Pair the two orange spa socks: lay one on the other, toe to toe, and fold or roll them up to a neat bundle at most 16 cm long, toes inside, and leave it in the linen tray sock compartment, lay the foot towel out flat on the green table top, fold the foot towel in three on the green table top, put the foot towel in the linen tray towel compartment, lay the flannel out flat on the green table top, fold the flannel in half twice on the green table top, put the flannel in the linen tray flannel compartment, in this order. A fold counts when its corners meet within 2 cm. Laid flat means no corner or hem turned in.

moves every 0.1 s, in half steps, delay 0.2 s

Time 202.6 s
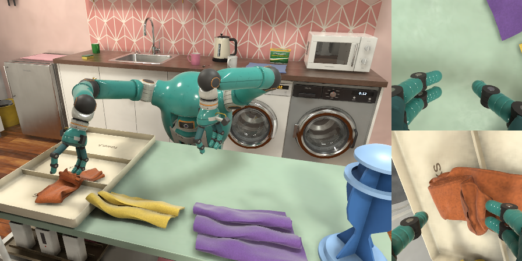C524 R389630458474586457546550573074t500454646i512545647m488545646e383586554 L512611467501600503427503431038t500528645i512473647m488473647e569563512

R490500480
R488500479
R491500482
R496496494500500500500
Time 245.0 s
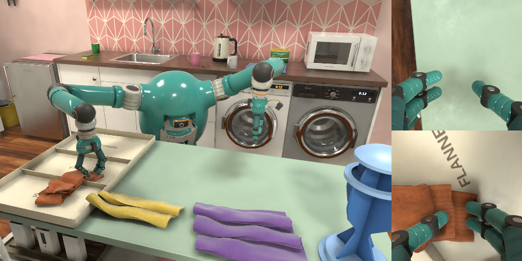C524 R404644477498600498566503575019t500482644i512518646m488518646e358587537 L559611497500600503472503404038t500528645i512473647m488473647e586563564

R497508496t500503501i500496501m500496501
R495508496t500503501i500495500m500495500
Rt500504501i500495500m500495500
R495510496t500505500i500494500m500494500
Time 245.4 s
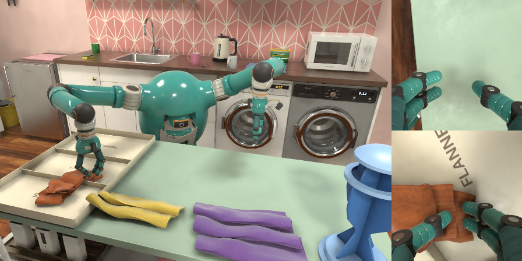C524 R403644477498600498566503575012t500486645i512515647m488515647e358587537 L559611497500600503472503404038t500528645i512473647m488473647e586563564

Rt500505500i500494500m500494500
R496510498t500505500i500494500m500494500
Rt500500499i500493500m500494500
Rt500500499i500493499m500493499
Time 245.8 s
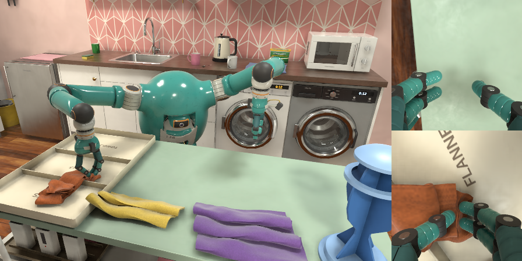C524 R403644476498600498566503575003t500490646i512511647m488510647e358587537 L559611497500600503472503404038t500528645i512473647m488473647e586563564

Ri500497499m500492499
Rt500508498i500494497m500494497
Rt500517493i500488494m500489494
Rt500525487i500482490m500482489
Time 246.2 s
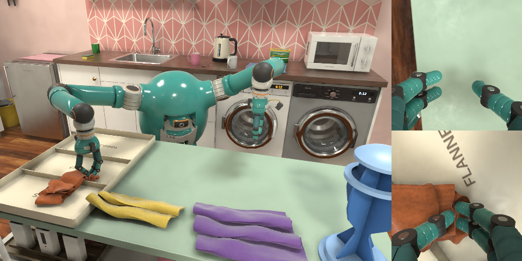C524 R403644476498600498566503575000t500489645i512506647m488505648e358587537 L559611497500600503472503404038t500528645i512473647m488473647e586563564

Rt500526484i500481489m500479488
Rt500525485i500482490
R500502500
R500494500503498499500t500524486i500484491e502492501
R501484498503496499500
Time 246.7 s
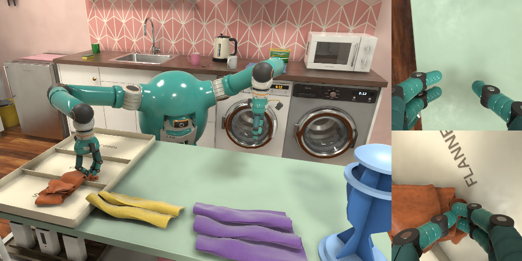C524 R403644476498600497566503575000t500493645i512502645m488505647e358587537 L559611497500600503472503404038t500528645i512473647m488473647e586563564

R499472497501494498500
R495468496501494498500
R492468494501494498500
R494470490503494499500
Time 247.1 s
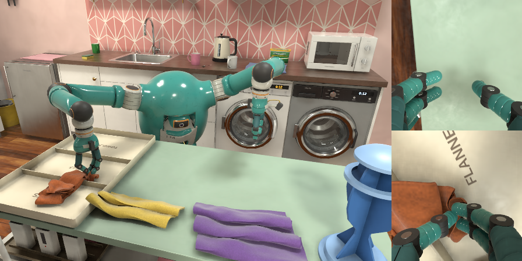C524 R403641476499600499564502577000t500493645i512502645m488505647e359586536 L559611497500600503472503404038t500528645i512473647m488473647e586563564

R491472487502494501500
R493478488500496500500
R493484492500498500500
R495492496500498500500
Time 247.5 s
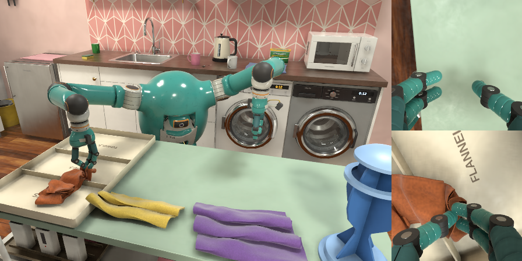C524 R401634474500600500560500580000t500493645i512502645m488505647e360585535 L559611497500600503472503404038t500528645i512473647m488473647e586563564

hold
hold
hold
hold
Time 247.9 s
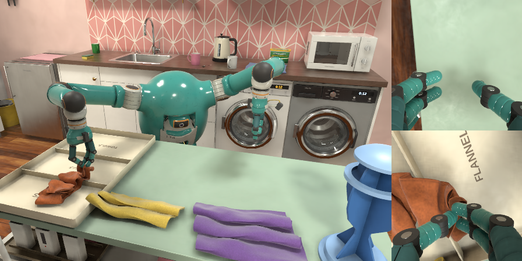C524 R400632472500600500559500581000t500493645i512502645m488505647e360585535 L559611497500600503472503404038t500528645i512473647m488473647e586563564

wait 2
R499494497
R496488494500498500500
R493480488500496500500
R490476484499494502500
R488474479497494501500
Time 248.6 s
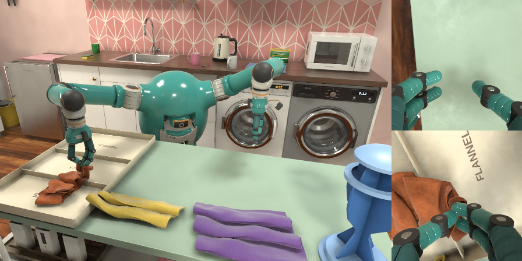C524 R399631472500600500558500581000t500493645i512502645m488505647e360585535 L559611497500600503472503404038t500528645i512473647m488473647e586563564

R486474473497492501500
R482474469497492501500
R479478465497492501500
R476482464499492502500
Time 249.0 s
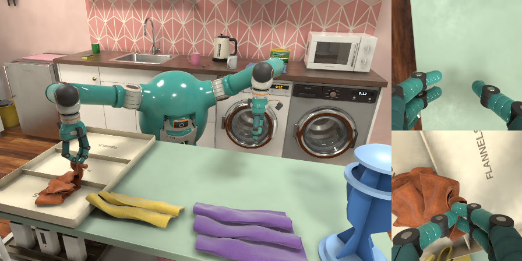C524 R397625466499600499554502584000t500493645i512502645m488505647e363584532 L559611497500600503472503404038t500528645i512473647m488473647e586563564

R477486460499492502500
R478492458497492501500
R478498458497492501500e525494481
R478506458496492503500
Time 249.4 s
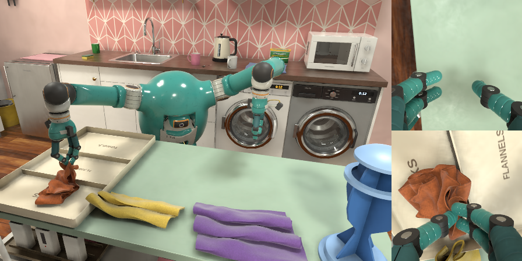C524 R392621458499600498549503587000t500493645i512502645m488505647e367584528 L559611497500600503472503404038t500528645i512473647m488473647e586563564

R481512457496490503500
R482520460497490501500
R483524463497492501500
R485528466496492503500
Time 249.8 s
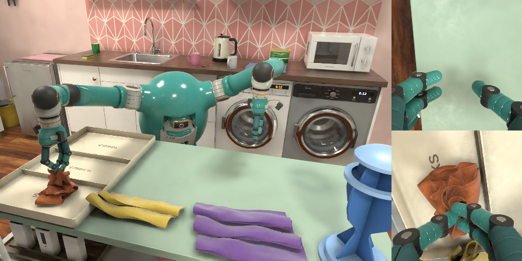C524 R387623449499600496542504591000t500493645i512502645m488505647e373584523 L559611497500600503472503404038t500528645i512473647m488473647e586563564

R488530470496492503500
R491530478497494501500
R493528483498496499500
R493522488498496499500
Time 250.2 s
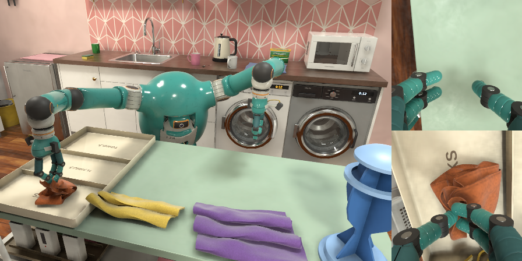C524 R384629442498600494537506593000t500493645i512502645m488505647e378586518 L559611496500600503472503404038t500528645i512473647m488473647e586563564

R495514491497496501500
R500506496
R501502498500500500500
hold
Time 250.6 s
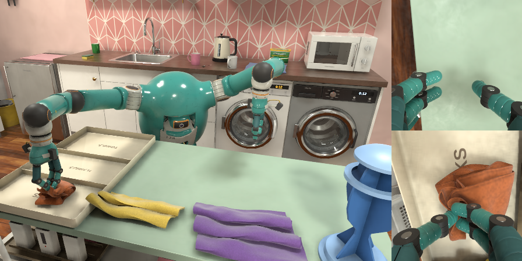C524 R383633439498600493534507594000t500493645i512501645m488505647e379588517 L559611496500600503472503404038t500528645i512473647m488473647e586563564

hold
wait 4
R497504496
R494510490499498502500
R492514485
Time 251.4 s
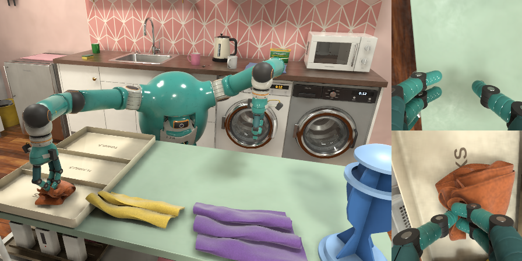C524 R383633439498600493534507594000t500493645i512501645m488505647e379588517 L559611497500600503472503404038t500528645i512473647m488473647e586563564

R492516485497498501500
R492518485497496501500
R492518485497496501500
R495518487497498501500
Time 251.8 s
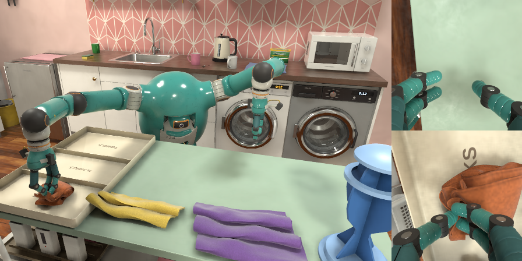C524 R382636436498600492533508594000t500493645i512501645m488505647e382590515 L559611496500600503472503404038t500528645i512473647m488473647e586563564

R497514492497498501500
R497508496
hold
hold
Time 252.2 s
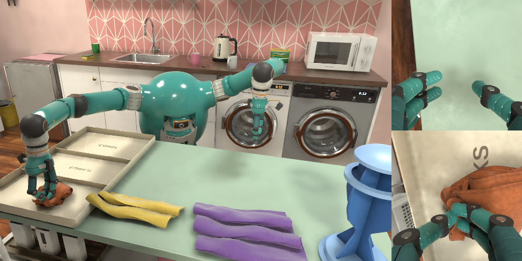C524 R381640434497599490531510595000t500493645i512501645m488505647e383592514 L559611496500600503472503404038t500528645i512473647m488473647e586563564

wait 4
R500500496497500501500t500521488i500487493m500482491
R498500490495500502500t500512494i500495497m500491495
R498502490492500503500t500494499i500511501m500507499
R498502490492500503500t500489501i500516502m500512500
